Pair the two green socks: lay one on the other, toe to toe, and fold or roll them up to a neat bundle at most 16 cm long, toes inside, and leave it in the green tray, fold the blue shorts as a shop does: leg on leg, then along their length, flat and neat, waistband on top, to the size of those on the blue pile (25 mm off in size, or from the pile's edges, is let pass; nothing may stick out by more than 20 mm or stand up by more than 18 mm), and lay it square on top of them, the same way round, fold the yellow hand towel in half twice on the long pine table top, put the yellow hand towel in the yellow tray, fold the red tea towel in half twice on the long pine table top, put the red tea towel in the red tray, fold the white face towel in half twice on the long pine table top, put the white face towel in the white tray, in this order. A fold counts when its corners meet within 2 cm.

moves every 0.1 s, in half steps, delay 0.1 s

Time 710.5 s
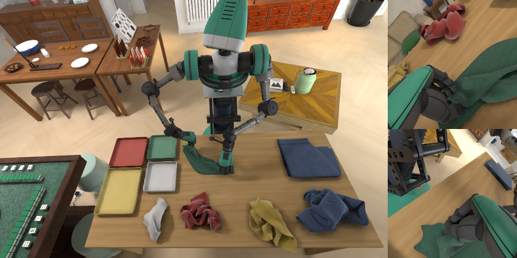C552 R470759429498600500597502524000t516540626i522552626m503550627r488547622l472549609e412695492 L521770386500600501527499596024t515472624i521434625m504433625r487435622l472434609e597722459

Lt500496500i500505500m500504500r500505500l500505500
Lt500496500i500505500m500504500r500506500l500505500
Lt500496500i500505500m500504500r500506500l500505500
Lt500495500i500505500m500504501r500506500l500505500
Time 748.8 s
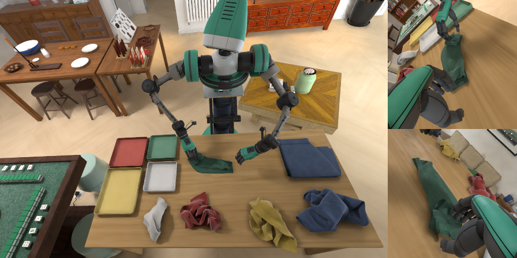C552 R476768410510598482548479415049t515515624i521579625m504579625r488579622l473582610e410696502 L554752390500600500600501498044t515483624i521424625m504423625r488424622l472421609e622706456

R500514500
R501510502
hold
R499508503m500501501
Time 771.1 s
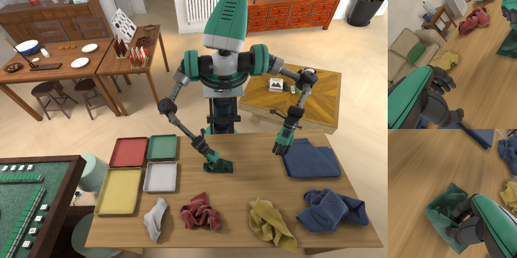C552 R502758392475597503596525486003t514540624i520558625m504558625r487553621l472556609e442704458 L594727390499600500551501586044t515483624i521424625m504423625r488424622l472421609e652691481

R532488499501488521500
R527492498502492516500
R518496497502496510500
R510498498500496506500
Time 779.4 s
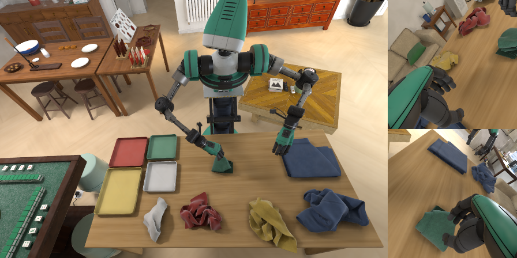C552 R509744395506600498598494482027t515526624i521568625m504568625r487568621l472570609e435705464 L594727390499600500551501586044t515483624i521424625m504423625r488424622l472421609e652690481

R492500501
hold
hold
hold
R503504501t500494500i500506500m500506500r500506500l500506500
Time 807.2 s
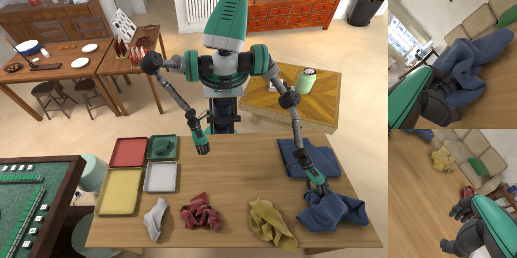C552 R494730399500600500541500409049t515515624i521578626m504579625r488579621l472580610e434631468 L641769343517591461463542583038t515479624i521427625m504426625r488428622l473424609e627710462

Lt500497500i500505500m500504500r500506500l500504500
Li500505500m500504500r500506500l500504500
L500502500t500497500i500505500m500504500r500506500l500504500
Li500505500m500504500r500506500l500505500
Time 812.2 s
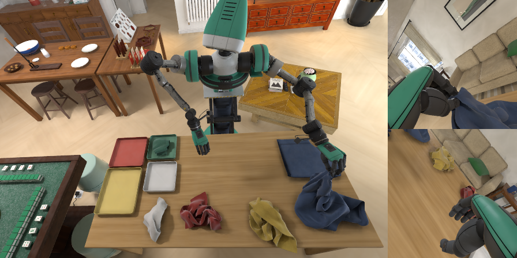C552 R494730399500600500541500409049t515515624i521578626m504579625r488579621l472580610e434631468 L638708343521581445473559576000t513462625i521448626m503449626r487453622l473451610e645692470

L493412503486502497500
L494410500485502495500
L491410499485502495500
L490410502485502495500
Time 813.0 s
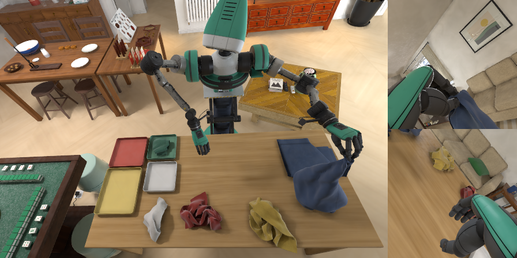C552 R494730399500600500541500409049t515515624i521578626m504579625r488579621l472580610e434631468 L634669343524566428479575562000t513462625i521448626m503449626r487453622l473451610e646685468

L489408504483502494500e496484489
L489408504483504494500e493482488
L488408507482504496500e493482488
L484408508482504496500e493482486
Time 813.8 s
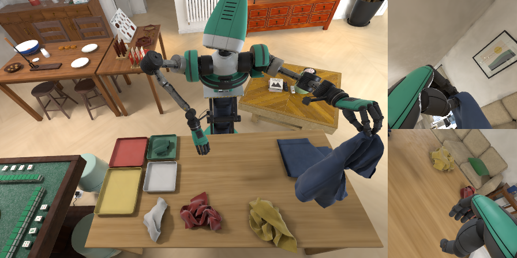C552 R494730399500600500541500409049t515515624i521578626m504579625r488579621l472580610e434631468 L629630344525544414488590542000t514462625i521448626m503449626r487453622l473451610e643677462

L479422512483504496500
L477424513484506497500
L471426519486506497500
L461432527487506499500
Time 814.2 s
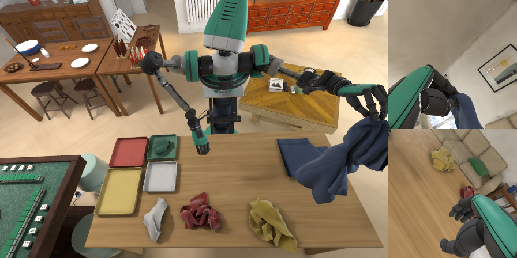C552 R494730399500600500541500409049t515515624i521578626m504579625r488579621l472580610e434631468 L625614346523533408492594532000t514462625i521448626m503449626r487453622l473451610e641673459

L451434535489506498500
L445438542489508498500e494482496
L450446542490508497500e497482499
L458458537490506497500e497486499
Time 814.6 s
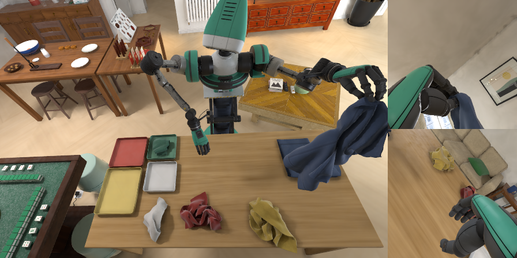C552 R494730399500600500541500409049t515515624i521578626m504579625r488579621l472580610e434631468 L615600352518525405495597525000t514462625i521448626m503449626r487453622l473451610e639670457

L470472524i498523489
L481482513496502500500
L491492505
hold
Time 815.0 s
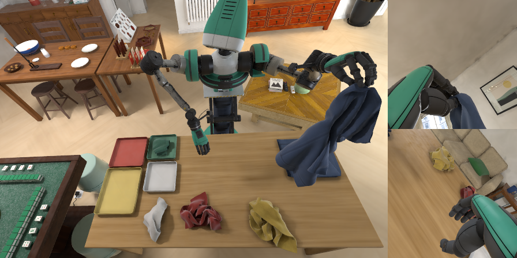C552 R494730399500600500541500409049t515515624i521578626m504579625r488579621l472580610e434631468 L608593358516520403497598520000t514461625i521448626m503449626r487453622l473451610e638668457

hold
hold
L499498503
hold
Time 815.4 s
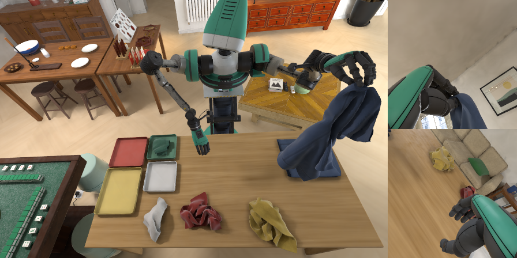C552 R494730399500600500541500409049t515515624i521578626m504579625r488579621l472580610e434631468 L608593358516520403497598520000t514461625i521448626m503449626r487453622l473451610e638668457

L497498503
hold
hold
hold
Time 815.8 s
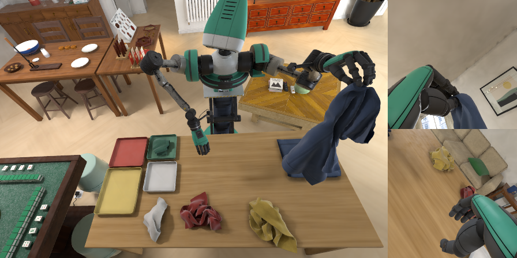C552 R494730399500600500541500409049t515515624i521578626m504579625r488579621l472580610e434631468 L608593358516520403497598520000t514461625i521448626m503449626r487453622l473451610e638668457

hold
hold
hold
hold
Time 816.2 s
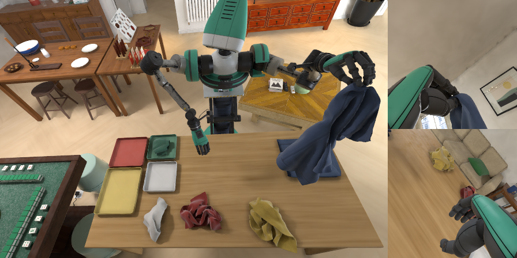C552 R494730399500600500541500409049t515515624i521578626m504579625r488579621l472580610e434631468 L608593358516520403497598520000t514461625i521448626m503449626r487453622l473451610e638668457

hold
hold
hold
hold
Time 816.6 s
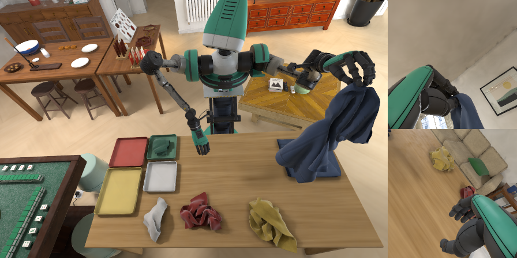C552 R494730399500600500541500409049t515515624i521578626m504579625r488579621l472580610e434631468 L608593358516520403497598520000t514461625i521448626m503449626r487453622l473451610e638668457

hold
hold
hold
hold
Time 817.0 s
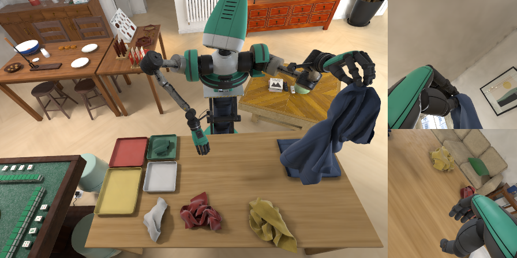C552 R494730399500600500541500409049t515515624i521578626m504579625r488579621l472580610e434631468 L608593358516520403497598520000t514461625i521448626m503449626r487453622l473451610e638668457

hold
hold
hold
hold
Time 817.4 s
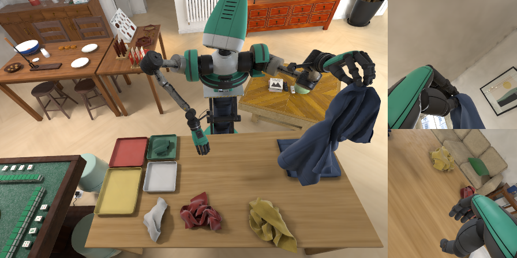C552 R494730399500600500541500409049t515515624i521578626m504579625r488579621l472580610e434631468 L608593358516520403497598520000t514461625i521448626m503449626r487453622l473451610e638668457

hold
hold
hold
hold
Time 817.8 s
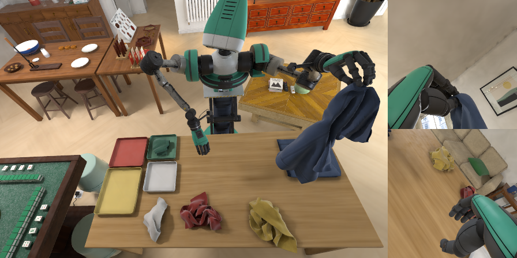C552 R494730399500600500541500409049t515515624i521578626m504579625r488579621l472580610e434631468 L608593358516520403497598520000t514461625i521448626m503449626r487453622l473451610e638668457

hold
hold
hold
hold
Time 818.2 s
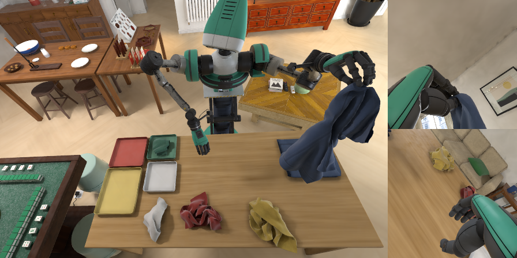C552 R494730399500600500541500409049t515515624i521578626m504579625r488579621l472580610e434631468 L608593358516520403497598520000t514461625i521448626m503449626r487453622l473451610e638668457

hold
hold
hold
hold
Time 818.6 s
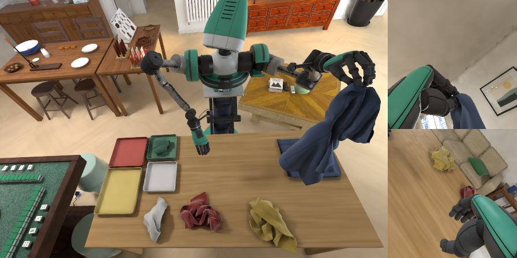C552 R494730399500600500541500409049t515515624i521578626m504579625r488579621l472580610e434631468 L608593358516520403497598520000t514461625i521448626m503449626r487453622l473451610e638668457

hold
hold
hold
hold
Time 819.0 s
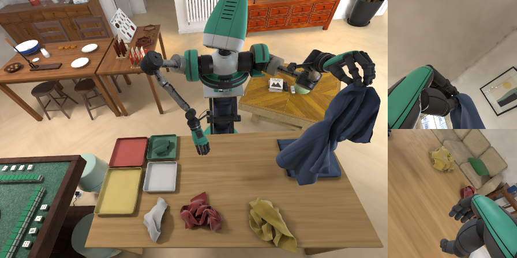C552 R494730399500600500541500409049t515515624i521578626m504579625r488579621l472580610e434631468 L608593358516520403497598520000t514461625i521448626m503449626r487453622l473451610e638668457

hold
hold
hold
hold
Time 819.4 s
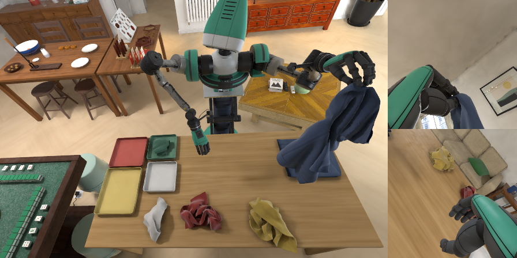C552 R494730399500600500541500409049t515515624i521578626m504579625r488579621l472580610e434631468 L608593358516520403497598520000t514461625i521448626m503449626r487453622l473451610e638668457

hold
hold
hold
hold
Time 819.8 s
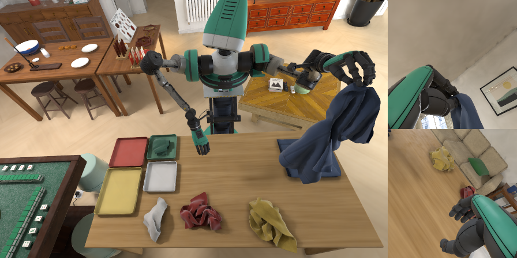C552 R494730399500600500541500409049t515515624i521578626m504579625r488579621l472580610e434631468 L608593358516520403497598520000t514461625i521448626m503449626r487453622l473451610e638668457

hold
hold
hold
hold
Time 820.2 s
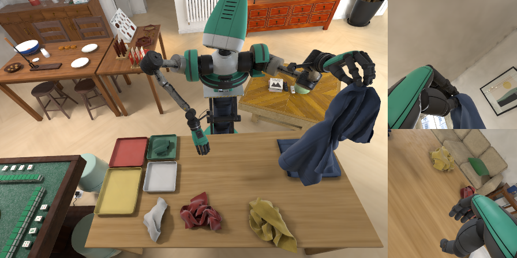C552 R494730399500600500541500409049t515515624i521578626m504579625r488579621l472580610e434631468 L608593358516520403497598520000t514461625i521448626m503449626r487453622l473451610e638668457

hold
hold
hold
hold
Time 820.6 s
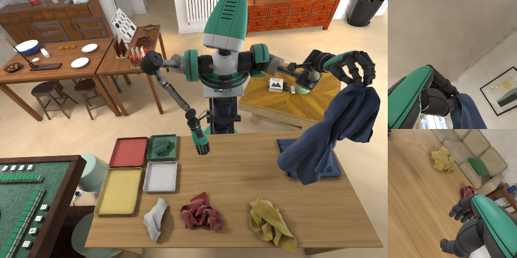C552 R494730399500600500541500409049t515515624i521578626m504579625r488579621l472580610e434631468 L608593358516520403497598520000t514461625i521448626m503449626r487453622l473451610e638668457

hold
hold
hold
hold
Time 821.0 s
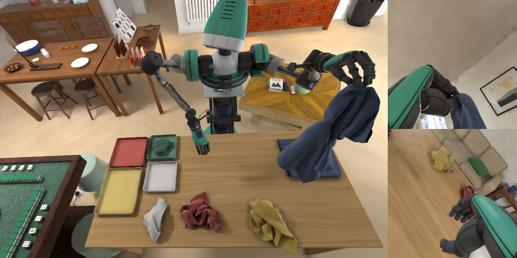C552 R494730399500600500541500409049t515515624i521578626m504579625r488579621l472580610e434631468 L608593358516520403497598520000t514461625i521448626m503449626r487453622l473451610e638668457

hold
hold
hold
hold
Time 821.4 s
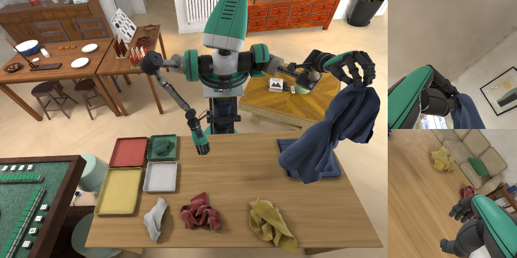C552 R494730399500600500541500409049t515515624i521578626m504579625r488579621l472580610e434631468 L608593358516520403497598520000t514461625i521448626m503449626r487453622l473451610e638668457

hold
hold
hold
hold
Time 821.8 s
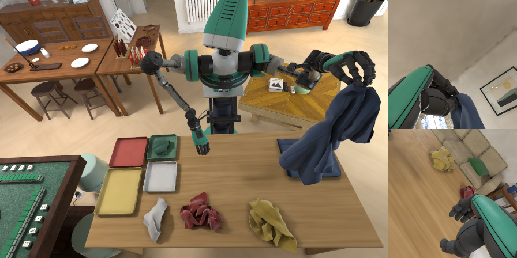C552 R494730399500600500541500409049t515515624i521578626m504579625r488579621l472580610e434631468 L608593358516520403497598520000t514461625i521448626m503449626r487453622l473451610e638668457

hold
hold
hold
hold
